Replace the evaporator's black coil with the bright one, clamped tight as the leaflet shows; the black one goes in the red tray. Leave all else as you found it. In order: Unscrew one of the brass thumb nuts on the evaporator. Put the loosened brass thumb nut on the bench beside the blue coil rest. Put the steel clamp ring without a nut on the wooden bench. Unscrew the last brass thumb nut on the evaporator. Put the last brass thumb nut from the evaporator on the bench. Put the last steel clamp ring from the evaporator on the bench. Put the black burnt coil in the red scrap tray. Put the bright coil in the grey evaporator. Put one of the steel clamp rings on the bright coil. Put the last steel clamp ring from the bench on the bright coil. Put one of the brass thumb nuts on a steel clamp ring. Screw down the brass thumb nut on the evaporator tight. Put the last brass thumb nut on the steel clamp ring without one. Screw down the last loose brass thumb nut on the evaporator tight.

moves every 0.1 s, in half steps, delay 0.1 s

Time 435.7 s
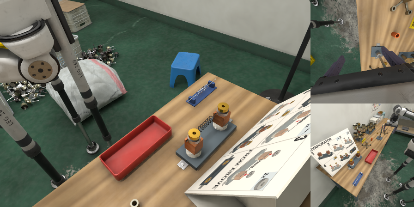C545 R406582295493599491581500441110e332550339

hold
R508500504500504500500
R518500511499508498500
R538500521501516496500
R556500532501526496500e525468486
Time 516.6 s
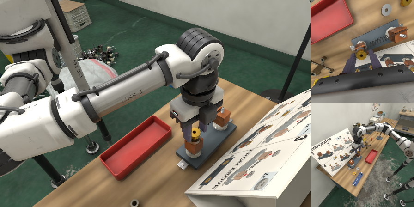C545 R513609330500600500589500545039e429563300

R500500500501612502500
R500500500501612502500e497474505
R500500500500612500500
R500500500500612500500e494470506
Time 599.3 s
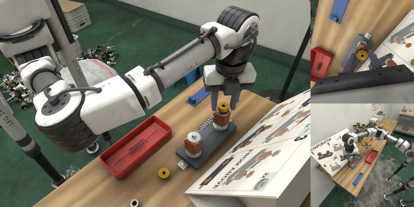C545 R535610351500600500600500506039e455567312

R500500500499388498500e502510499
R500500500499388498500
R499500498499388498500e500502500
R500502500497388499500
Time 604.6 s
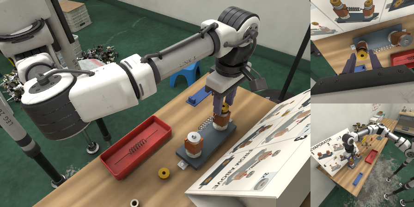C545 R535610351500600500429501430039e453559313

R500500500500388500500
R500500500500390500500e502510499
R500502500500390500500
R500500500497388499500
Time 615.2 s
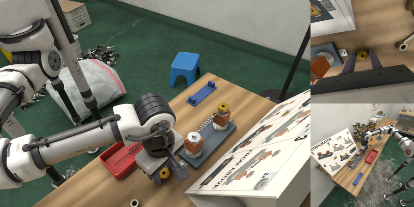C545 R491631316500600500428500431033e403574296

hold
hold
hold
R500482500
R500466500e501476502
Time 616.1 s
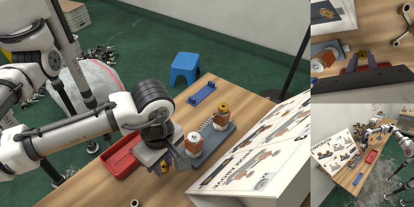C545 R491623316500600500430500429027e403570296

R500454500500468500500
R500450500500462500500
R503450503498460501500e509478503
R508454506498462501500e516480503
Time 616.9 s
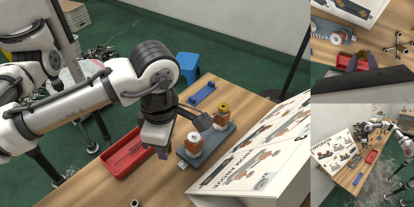C545 R494606318500600500475500403027e408563297

R539492523500462500500
R542498527500462500500
R545502528500462500500e549498508
R545502528500462500500
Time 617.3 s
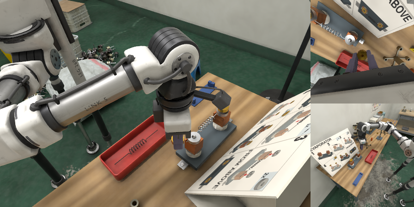C545 R502604323500600500502500400027e417564298

R542502527499464498500
R539502525499468498500
R529502518500476500500
R520500510498476501500
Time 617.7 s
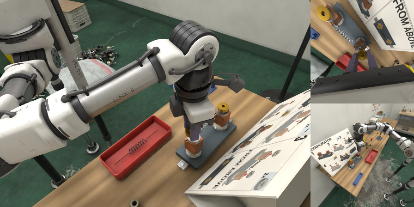C545 R511605329500600500526500404027e427564300

R510500505499450498500e506484505
R503498503499416498500e497478503
R498498501500398500500
R500500500500394500500e504512499
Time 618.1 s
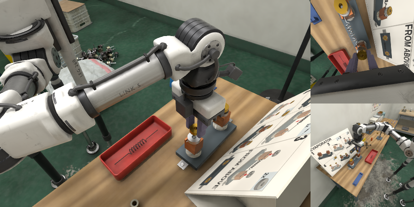C545 R513605330500600500565500424027e429562301

R502502499500394500500e502506499
R500500500498394501500e499484503
R500498500498394501500e496488501
R500498500499394498500
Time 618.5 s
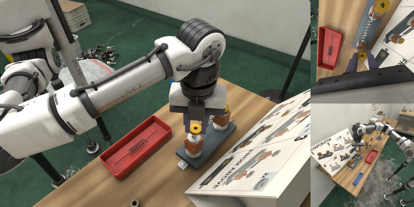C545 R513605330499600499600501499027e429562301

R500500500500394500500e501516497
R500500500500394500500e498494501
R500500500500394500500e494482502
R499500498499402498500
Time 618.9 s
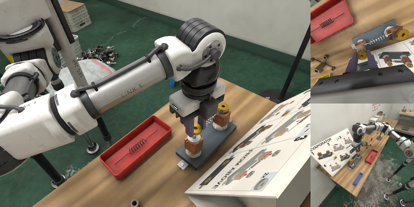C545 R513605330499600500580501561027e430563301

R500500500500436500500
R500500500500474500500
hold
hold
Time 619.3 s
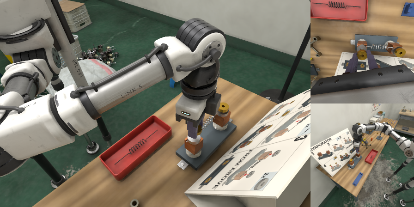C545 R513605330500600500551500586027e429563301

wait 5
R500502500
R499506503
R499510503
R499512503
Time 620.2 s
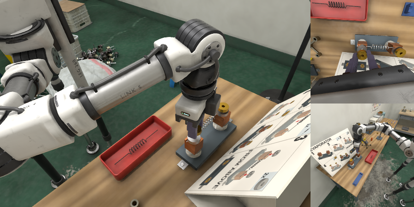C545 R513605330500600500551500586027e429564301

R499512503
R499510503
R498510501e496496499
R500512500e496496499
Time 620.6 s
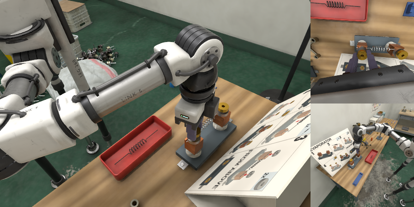C545 R512608330500600500551500586027e429565300

R503510501e502506499
R500500500500500500500
hold
hold
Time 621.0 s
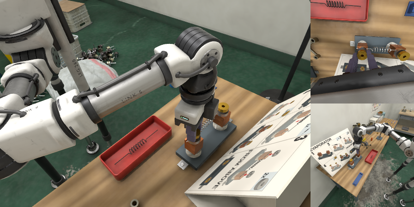C545 R512609330499600499551501586027e429565300

hold
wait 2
R503500501502512499500
R503502501502528499500e498494501
R503502501502562499500
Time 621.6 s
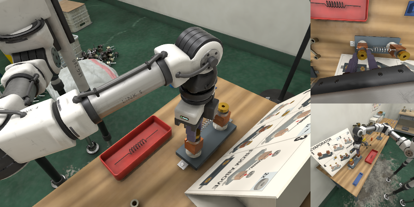C545 R512609330499600499554501584027e429565300

R503502501502592499500e494482502
R503502501502610499500
R503502503500614500500e497480503
R505502503500614500500e499480504
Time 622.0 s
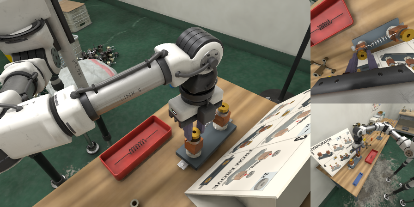C545 R512609330499600500591501542027e428562301

R505502503501614497500e497476505
R505502503499614498500
R507502502500614500500e498472507
R507502502501614497500
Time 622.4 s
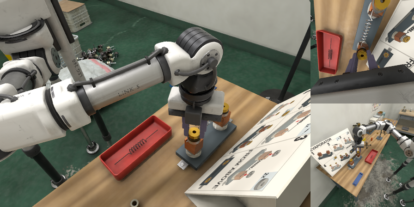C545 R512609330499600499593501463027e428557301

R507502502501614497500e496472508
R508502499501614497500
R508502499501614497500e501490504
R508502499499614498500e502502499
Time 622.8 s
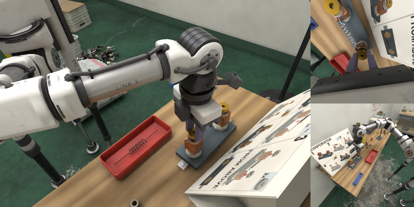C545 R512609330499600500537500407027e427551303

R508502499499614498500e501494502
R508502498499614498500e500500500
R508502498499616498500e499506498
R508502498499616498500e498496501
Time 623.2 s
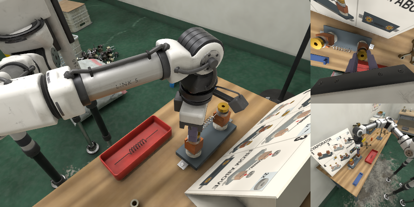C545 R512609330499600500450499414027e427551303

R508502498499614498500e500498500
R505502496499614498500e499504498
R505502496499614498500
R505502496499614498500e498498501
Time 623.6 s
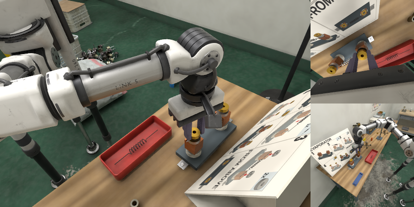C545 R512609330499600500405499467027e427551303

R503502497499614498500e500504500
R503502497500616500500
R503502497500608500500
R503500497498570501500
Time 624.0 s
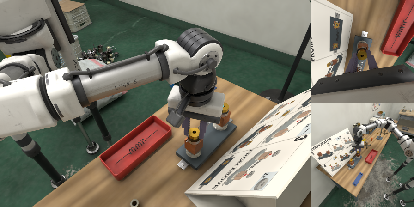C545 R512609330499600500411499546027e426551303

R503498497498528501500
hold
R503496497499502498500
R503494497
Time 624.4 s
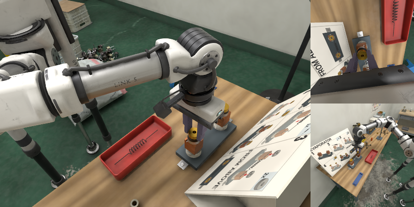C545 R512609330499600500429499571027e426549304

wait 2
R503496497499500498514
R503498497499500498512
hold
R502500499500492500500e500498500
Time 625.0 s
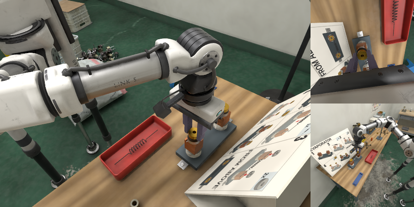C545 R512609330500600500430500571033e426549304

R500502500500454500500e501506497
R498502501500414500500
R498502501500392500500e501528491
R500500500499388498500
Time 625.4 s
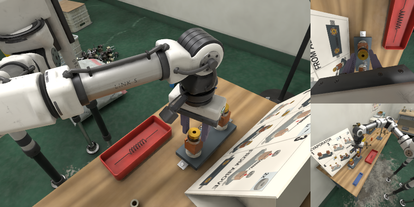C545 R512609330500600500412500547039e427551303

R500500500497388499500
R500500500498388501500e505524494
R500500500498388501500
R502500499500388500500e505520496
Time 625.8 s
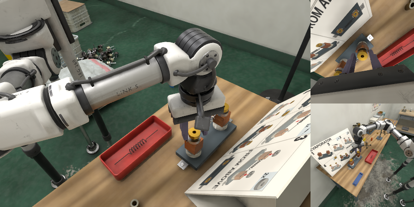C545 R512609330500600499405500469039e427557301

R500500500500388500500
R500500500500388500500e505522496
R500500500498388501500
R500500500500388500500e506518498
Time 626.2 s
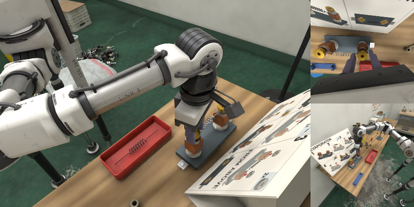C545 R512609330500600500456500410039e428562301

R500500500500388500500
R500500500500388500500e504514499
R500502500498388501500
R500500500497388499500e504514499
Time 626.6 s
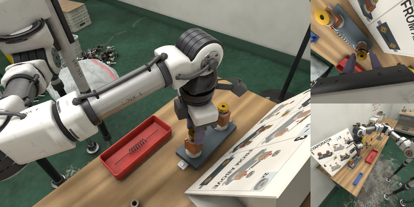C545 R512609330500600500543500410039e429566300

R501500502499388498500e502506499
R500500500500388500500e496484501
R500500500500388500500e496486501
R500500500500388500500
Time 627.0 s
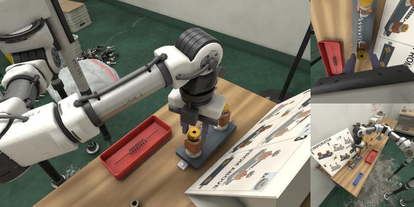C545 R512609330500600500591500459039e429566300

R500500500500388500500e504514499
R502500499499388498500
R500500500497388499500e496486501
R501500502498388501500e499482503
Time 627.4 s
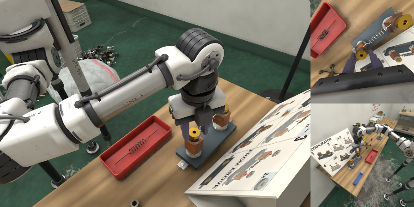C545 R513609330500600500593500537039e430568300

R500498500498388501500e501490502
R500500500500388500500
R500502500500388500500e501518497
R500500500500394500479
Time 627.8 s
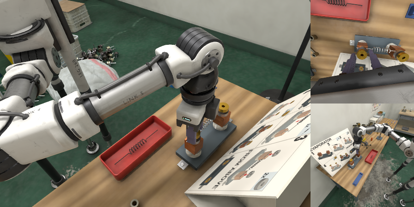C545 R513609330500600499538501592039e430567300

R500500500500432500500
hold
hold
hold
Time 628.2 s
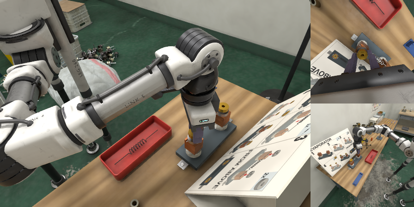C545 R513609330500600500489500599027e430570300

hold
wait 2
R499500498500544500500e498490501
R499500498500590500500e496482501
R499500498500612500500
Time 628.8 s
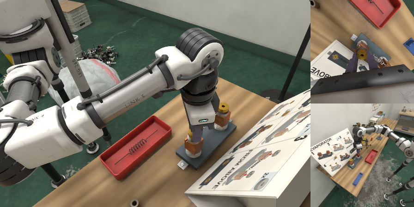C545 R513609330500600500509500600027e430568300

R500500500500612500500e499482503
R500500500500612500500
R501500502500612500500e494478502
R501500502500612500500
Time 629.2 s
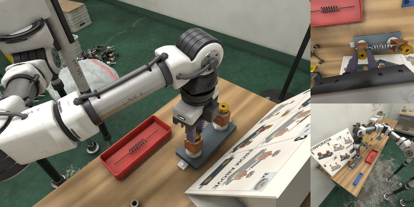C545 R512609330500600499571501570027e429565300

R503500501502612499500e497478503
R503500501502612499500
R503500503500612500500e497476505
R505500503500612500500
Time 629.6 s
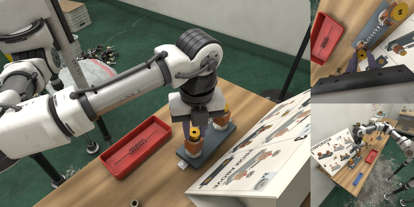C545 R512609330499600499600501497027e428561301

R505500503502614499500e497476505
R505500503501614497500
R507500502501612497500e498472507
R507500502501612497500
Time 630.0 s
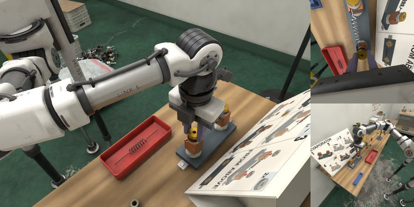C545 R512609330499600499567500426027e427556302

R507500502499612498500e499470509
R509500501499612498500
R508500499499612498500e501494502
R508500499499612498500
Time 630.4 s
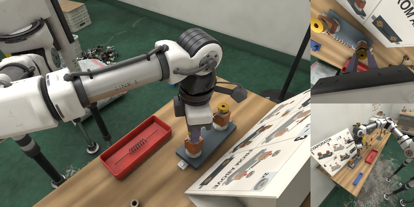C545 R511609330498600500484499401027e427551303

R508500499499612498500
R508500498499614498500e502504499
R508500498499614498500e502504499
R508500498499612498500
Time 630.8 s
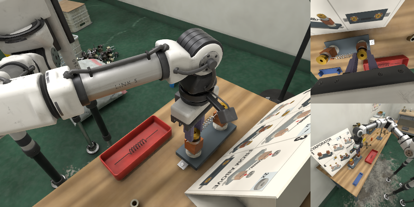C545 R512609330499600500424499435027e427551303

R508500498499612498500e500500500
R505500496497612499500e502502499
R505498496497612499500
R505500496500614500500e499474509
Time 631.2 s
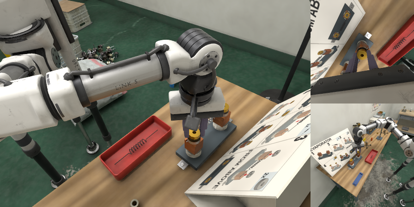C545 R512610330499600500400499509027e427551303

R503500497500606500515
R503498497500568500512
R503498497498518501500
R503498497500460500500
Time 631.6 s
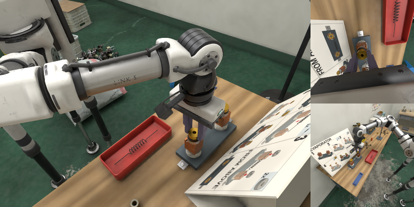C545 R512609330500600500430500571034e427546305

R500500500500414500500e502522493
R500502500500392500500
R498502501500388500500e501528491
R500500500499388498500
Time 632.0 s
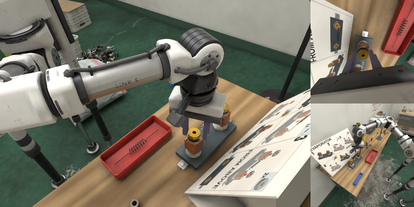C545 R513609330499600500404500529039e427550303

R500500500499388498500e504526492
R500500500498388501500
R500500500498388501500e507522496
R500500500500388500500
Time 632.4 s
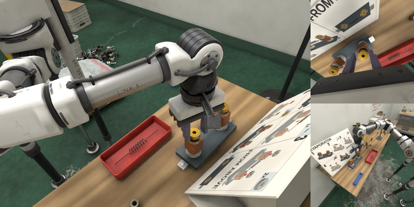C545 R513609330500600500412500452039e428556302

R500500500500388500500e503524495
R500502500500388500500
R500500500498388501500e501514497
R500500500500388500500
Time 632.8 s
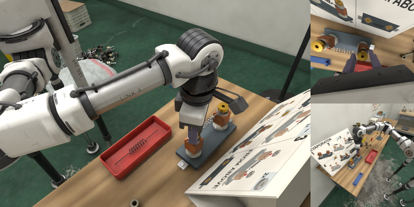C545 R513609330500600500474500404039e428562301

R500500500500386500500e506518498
R500500500500388500500
R500500500497388499500e504514499
R500500500497388499500
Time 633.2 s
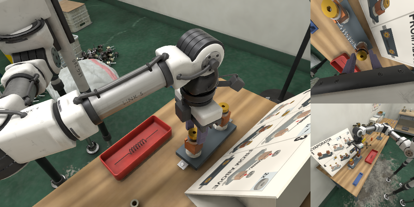C545 R513609330499600500551500414039e429565300

R500500500500388500500e504516499
R500502500500388500500e498494501
R500500500500388500500e492480501
R498498501500388500500
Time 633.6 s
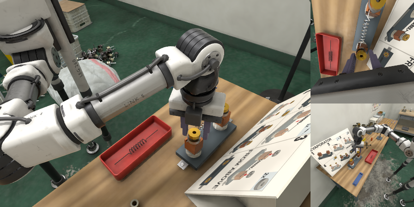C545 R513610330500600500597500477039e430567300

R500500500500388500500e502508499
R500502500499388498500
R500500500499388498500e497504499
R500500500500388500500e496482501
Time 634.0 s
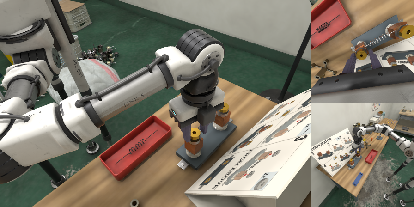C545 R513609330500600500584500554039e430568300

R500500500498388501500e496482501
R500500500497388499500
R500500500500394500479e504516499
R502500499500432500500
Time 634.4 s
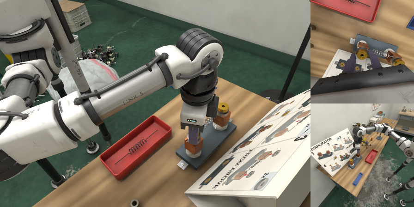C545 R512609330500600499520501598039e429567300

hold
hold
R499500498
hold
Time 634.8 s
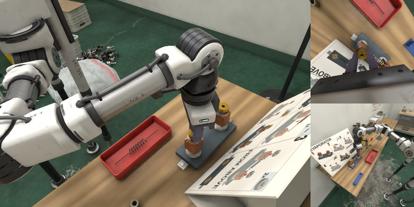C545 R513609330500600500490500599027e430568300

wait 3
R499500498500544500500
R499500498500590500500e496486501
R499500498500612500500
R500500500502612499500e494478502
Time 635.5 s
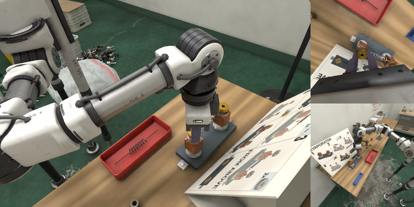C545 R513609330500600499530501595027e429566300

R500500500502612499500
R501500502500612500500e497478503
R501500502502612499500
R501500504502612499500e495476504
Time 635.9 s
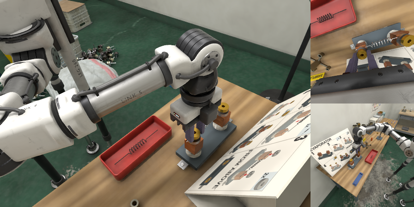C545 R512609330499600499584501554027e429563300

R503500503502612499500
R503500503502612499500e497476505
R503500503502612499500
R506500505502612499500e498474507
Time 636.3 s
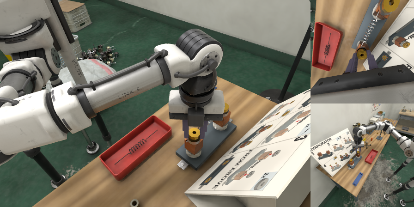C545 R512610329499600499597501477027e427558301

R506500505502612499500
R508500504501612497500e499470509
R507500502501612497500
R509500501501612497500
